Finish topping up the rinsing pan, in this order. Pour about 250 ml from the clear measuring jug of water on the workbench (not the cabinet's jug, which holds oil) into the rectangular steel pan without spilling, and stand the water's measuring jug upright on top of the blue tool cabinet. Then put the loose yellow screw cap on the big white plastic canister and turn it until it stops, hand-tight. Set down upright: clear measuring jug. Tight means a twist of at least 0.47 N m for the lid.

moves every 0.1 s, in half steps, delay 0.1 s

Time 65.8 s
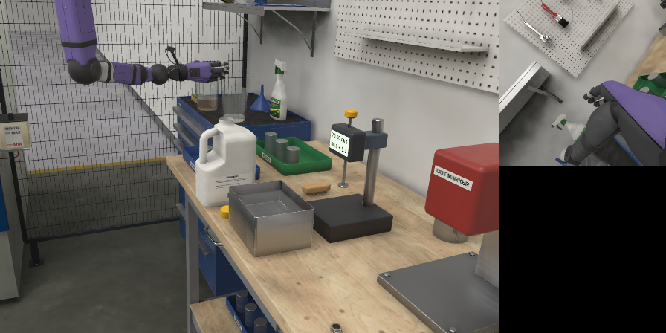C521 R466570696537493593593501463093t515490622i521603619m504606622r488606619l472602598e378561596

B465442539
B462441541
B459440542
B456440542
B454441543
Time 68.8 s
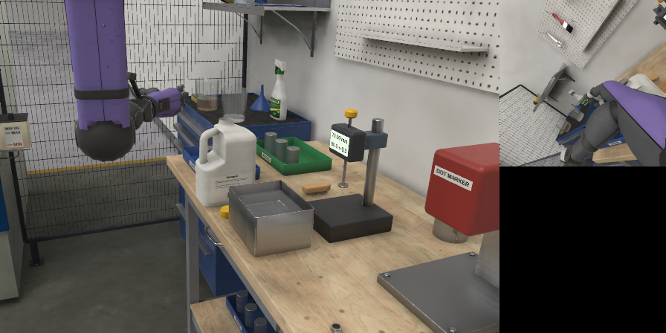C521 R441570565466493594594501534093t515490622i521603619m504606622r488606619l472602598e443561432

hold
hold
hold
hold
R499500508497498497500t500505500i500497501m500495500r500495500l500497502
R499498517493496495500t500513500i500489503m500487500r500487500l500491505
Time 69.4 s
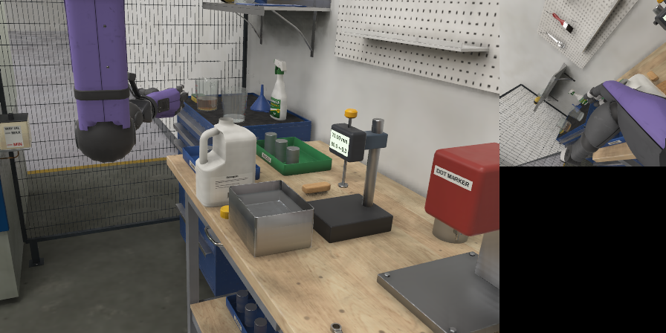C521 R440570565466494594594501535093t515490622i521603619m504605622r488606619l472602598e443561432

R501496533488492488500i500490503m500487500r500488500
R503498540481490483500t500511500i500492502m500488500r500489500l500491504
R508498538479490478500t500505500i500493501m500494500r500495500l500496502
R513500527476490475500t500504500i500497500m500496500r500496500l500496501
R520506509472494473500i500497501
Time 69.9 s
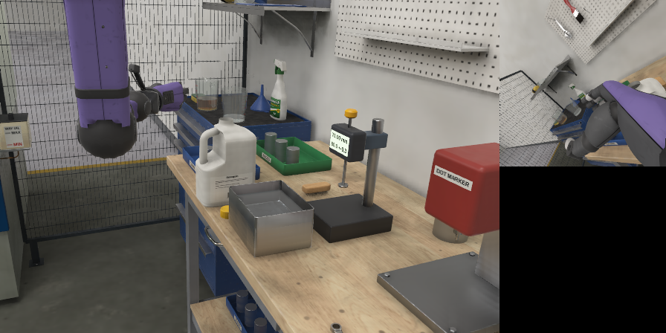C521 R441570573459513590590493542070t515505622i521590622m504589623r488590620l472591604e443561436

R525508493472498473500t500506500i500495501m500497500
R529514477472500473500t500501500i500499500m500500501l500502499
R532516466472502473500t500504500i500496500m500499500l500501500
R533520453471504475500t500498500i500502500m500501500l501498501
R533522447471504477500
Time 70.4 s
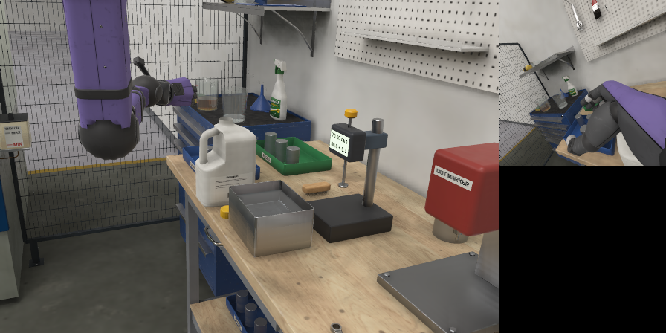C521 R449574568465545583587483546062t515509622i521586623m504587623r488589619l472590604e444561432

R534526440467504480500l500499501
R531526433467504482500l499501500
R529530425466502483500
R529534421466502483500l500501500
R530538419465500485500
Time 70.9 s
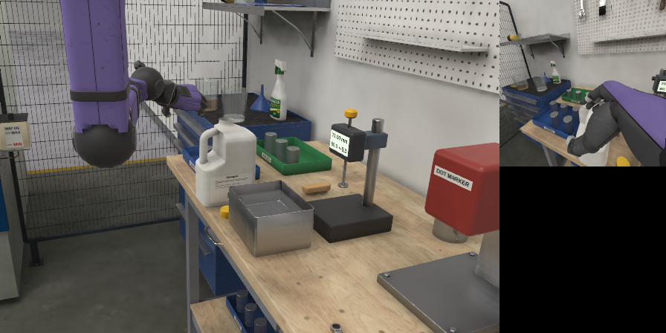C521 R458582549478572566585482549066t515507622i521588623m504588623r488589619l472589604e445561422

R527542420462498488500
R524548428462498488500
R519550439463496489500
R521556450463492489500
R525558467463492489500
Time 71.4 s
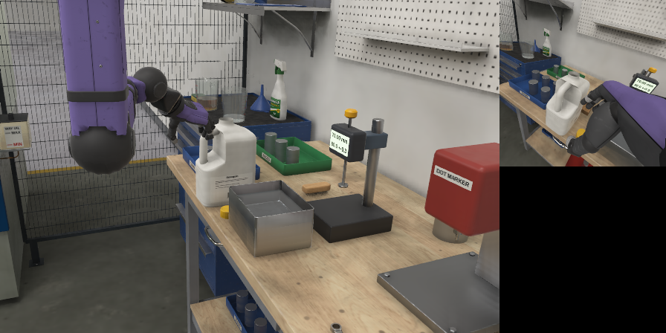C521 R465594529486592538582490556066t515507622i521588623m504588623r488589619l472589604e446561417

R529562488464490487500
R534564508466488483500
R543564527468488482500
R550560541470486483500
R557552550472486484500
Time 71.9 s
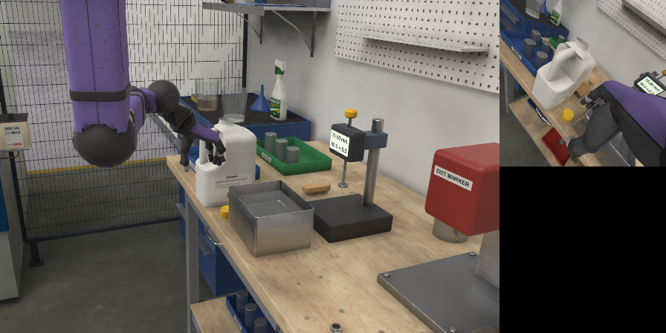C521 R474611529496600506575498566066t515507622i521588623m504588623r488589619l472589604e444561433

R555544549478488486500
R540528539485492489500
R524518521490494494500
R511508511
hold
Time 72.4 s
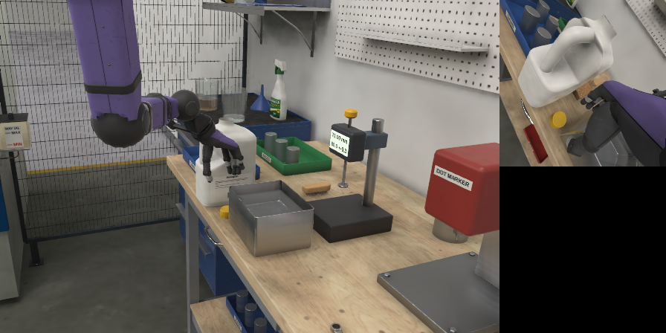C521 R486619538506599490569503573066t515507622i521588623m504588623r488589619l472589604e446559447

hold
hold
R501506503
R507516505500498500500
R514530508499496497500
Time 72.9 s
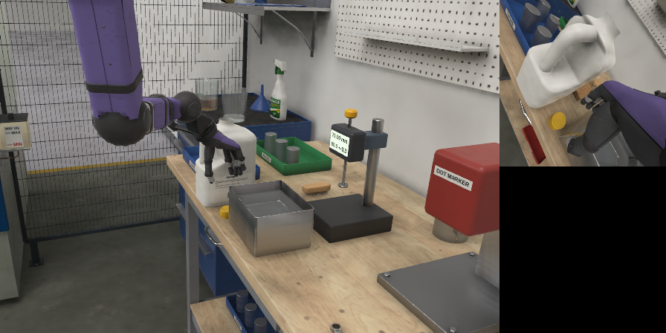C521 R486621539506599490568503573066t515507622i521588623m504588623r488589619l472589604e446559447

R517544511499496497500
R516550513500494500500
R517550511500494500500
R513550505
R507548505501498498500
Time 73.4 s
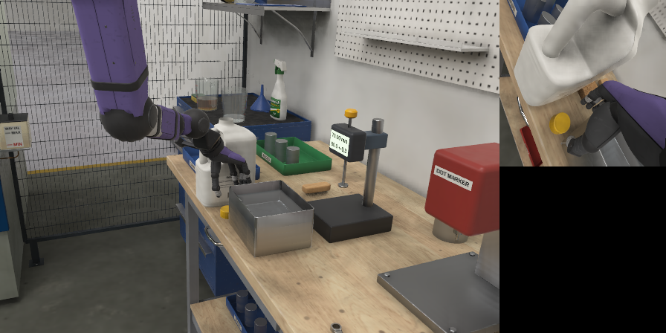C521 R491633541508599489565503576066t515507622i521588623m504588623r488589619l472589604e448558452

R503546503
R500544500
R500538500
R498534499
R500526500
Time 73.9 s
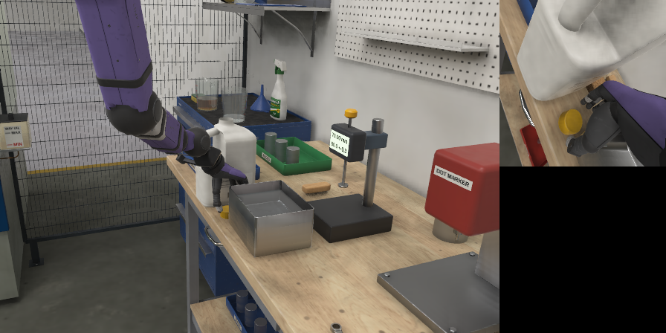C521 R491645542508599489565503576066t515507622i521588623m504588623r488589619l472589604e449556457

R501518503
R502514501
R500508500
hold
hold
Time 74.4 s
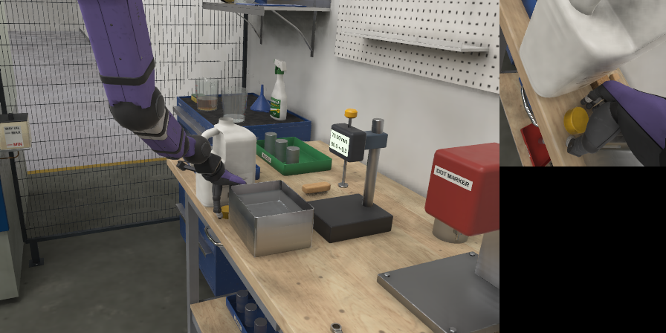C521 R491648542508599489565503576066t515507622i521588623m504588623r488589619l472589604e450555459

R500500500t500504500i500497500m500496500r500496500l500496501
Rt500505500i500496500m500495500r500495500
Ri500496500m500495500r500495500
Ri500495500m500495500r500495500l500500501
Rt500502500i500495500m500495500r500495500
Ri500495500m500495500r500495500
Rt500503500i500495500m500495500r500495500l500497501
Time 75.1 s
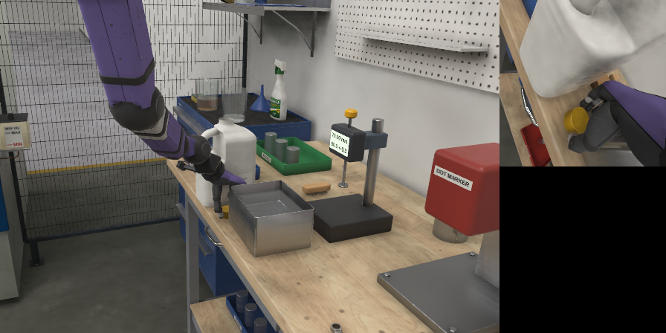C521 R491648542508599489565503576052t515513622i521580623m504580623r488580619l472586605e450555459

Rt500503500i500495500m500495500r500495500l500496501
Rt500504500i500495500m500495500r500495500l500496501
Ri500495500m500495500r500495500l500496501
Rt500499500i500499500m500495500r500495500
Rm500495500r500495500l500497501
